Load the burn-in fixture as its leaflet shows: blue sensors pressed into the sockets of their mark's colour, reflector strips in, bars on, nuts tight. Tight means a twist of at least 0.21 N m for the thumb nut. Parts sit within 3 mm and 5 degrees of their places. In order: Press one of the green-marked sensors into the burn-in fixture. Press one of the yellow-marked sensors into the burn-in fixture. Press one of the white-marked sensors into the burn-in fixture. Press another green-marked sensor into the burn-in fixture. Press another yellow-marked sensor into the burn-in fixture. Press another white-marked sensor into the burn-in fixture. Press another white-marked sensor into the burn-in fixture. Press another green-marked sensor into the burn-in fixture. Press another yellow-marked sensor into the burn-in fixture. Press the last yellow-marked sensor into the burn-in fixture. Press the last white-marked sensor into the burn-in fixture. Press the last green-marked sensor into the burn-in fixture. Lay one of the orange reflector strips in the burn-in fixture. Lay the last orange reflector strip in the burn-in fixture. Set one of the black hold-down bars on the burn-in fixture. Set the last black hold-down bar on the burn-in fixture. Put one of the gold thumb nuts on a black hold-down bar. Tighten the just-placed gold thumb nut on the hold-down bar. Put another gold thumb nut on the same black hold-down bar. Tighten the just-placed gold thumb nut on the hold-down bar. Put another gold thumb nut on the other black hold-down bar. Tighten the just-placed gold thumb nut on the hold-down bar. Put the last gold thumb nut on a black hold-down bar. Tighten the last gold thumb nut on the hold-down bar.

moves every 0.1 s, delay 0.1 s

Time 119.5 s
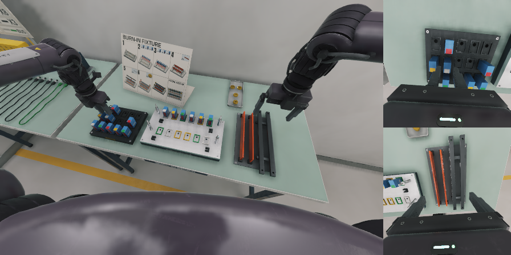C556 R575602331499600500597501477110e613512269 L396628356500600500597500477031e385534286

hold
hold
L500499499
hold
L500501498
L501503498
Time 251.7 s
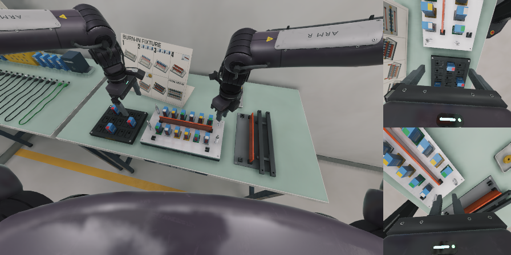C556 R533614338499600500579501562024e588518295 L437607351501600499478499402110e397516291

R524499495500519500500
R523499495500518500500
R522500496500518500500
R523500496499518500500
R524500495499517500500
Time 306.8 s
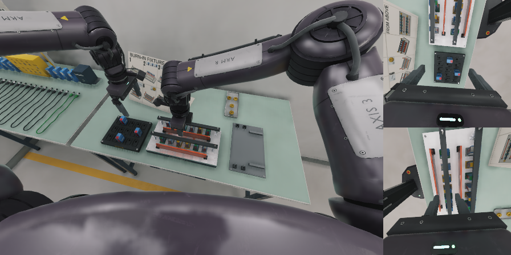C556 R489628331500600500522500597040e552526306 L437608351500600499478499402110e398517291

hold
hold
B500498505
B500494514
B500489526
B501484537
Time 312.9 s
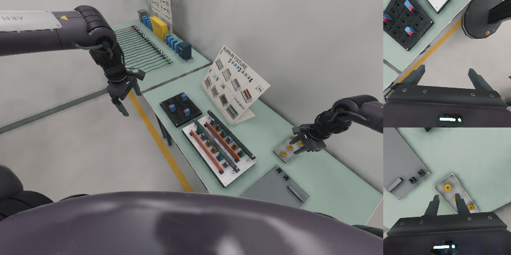C556 R623652321499600500495500600040e628547255 L437607351500600499478499402110e397517291

R499518499500499500500e496509510
R499515499e497509509
R499511499
R499505500
hold
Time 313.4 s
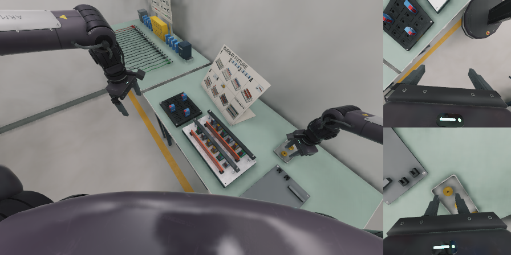C556 R624662321500600499493501600040e627550259 L437607351500600499478499402110e397516291

hold
R499499498
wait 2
R499499499500499500500
R499500499
R498502499
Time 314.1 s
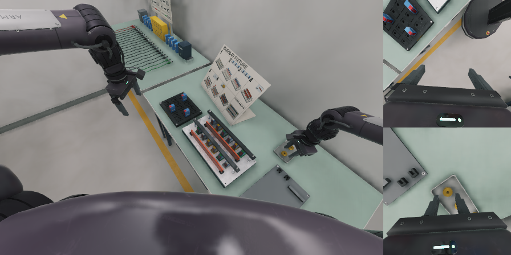C556 R624663321500600500493500600040e627550259 L437607351500600499478499402110e397516291

R498504499
R497506500
R496508500
R497509500
R498508500
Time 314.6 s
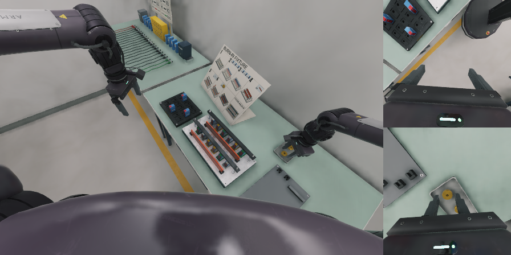C556 R623666321500600499492501600040e626551261 L437607351500600499478499402110e397516291

R499507499
R499505498
R499503499
R500501499
hold
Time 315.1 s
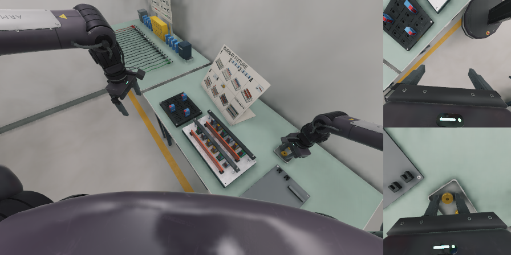C556 R623670321500600499492501600040e625553263 L437607351500600499478499402110e397516291

hold
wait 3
R497499500
hold
hold
hold
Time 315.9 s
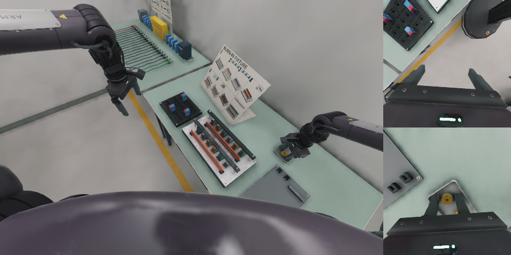C556 R622670321500600500492500600040e625553263 L437607351500600499478499402110e397516291

R499499499500500499461
hold
hold
hold
hold
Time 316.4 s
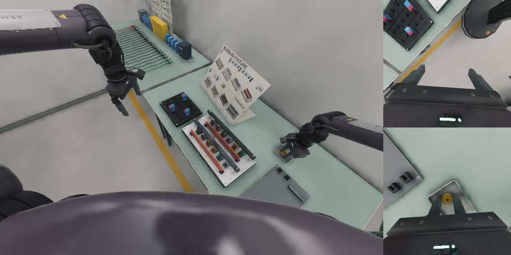C556 R622670321500600499492501600027e625553263 L437607351500600499478499402110e397516291

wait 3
R499495499
R499490498
R499484498
R500478498
R499472498
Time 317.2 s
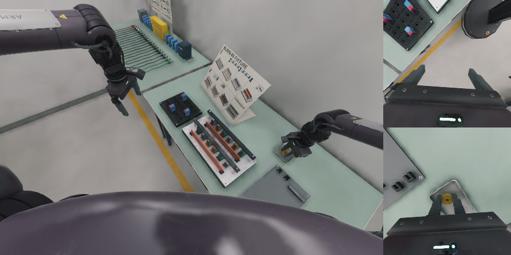C556 R622667321500600500492500600027e626551261 L437607351500600499478499402110e397516291

R499466499
R496460498
R492456497500500501500
R483458496
R473464494e501491496
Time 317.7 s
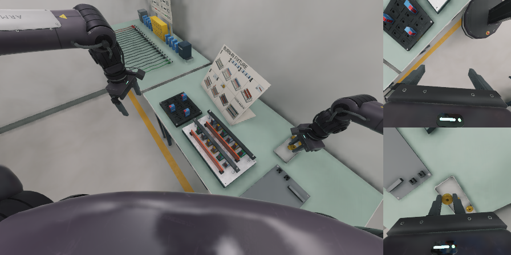C556 R621647321500600500492500600027e629547253 L437607351500600499478499402110e397516291

R464473491e499492500
R458481489
R456488489
R455493490
R454496490
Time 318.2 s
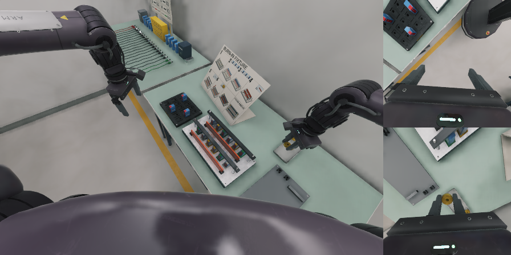C556 R601634316500600500492500600027e630545251 L437607351500600499478499402110e397517292

R455496489
R459495490
R463495491e493494520
R468498492e493494520
R474502493e492497519
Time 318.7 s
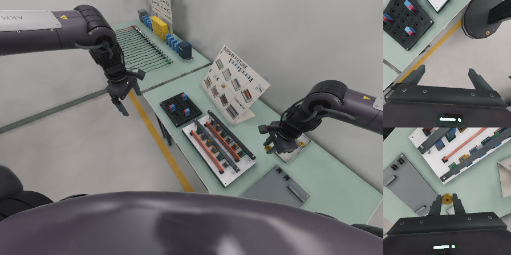C556 R577631311500600500492500600027e626542262 L437607351500600499478499402110e397516291

R481508495
R489510497
R495508498
R499506498
hold
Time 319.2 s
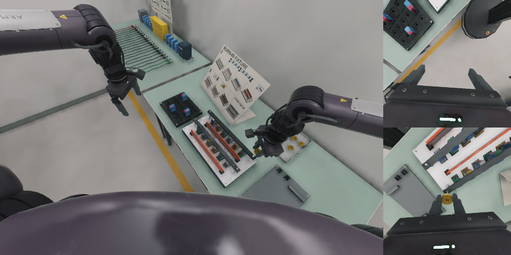C556 R569636309500600500492500600027e624543266 L437607351500600499478499402110e397516291

R500500499
hold
hold
R500501499
R501503499
R502506499
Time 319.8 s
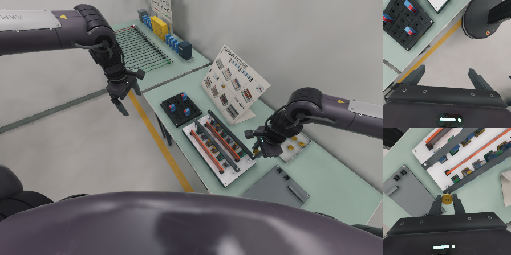C556 R569637309500600500492500600027e624543266 L437607351500600499478499402110e397516291

R502507499
R501509499
R501509500
R501508500
R501506499
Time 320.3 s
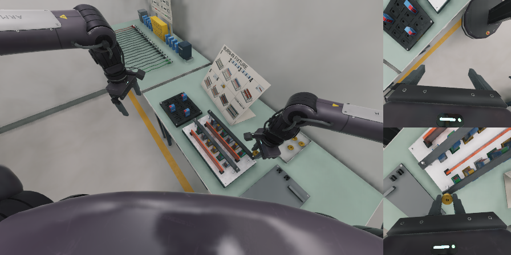C556 R570642310500600500492500600027e624545267 L437607351500600499478499402110e397516291

R500504498
R500502498
hold
hold
hold
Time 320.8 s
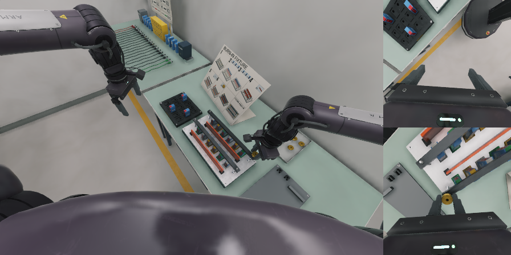C556 R571644309500600500492500600027e624546267 L437607351500600499478499402110e397516291

hold
R499500499
hold
R499500499
R499501499
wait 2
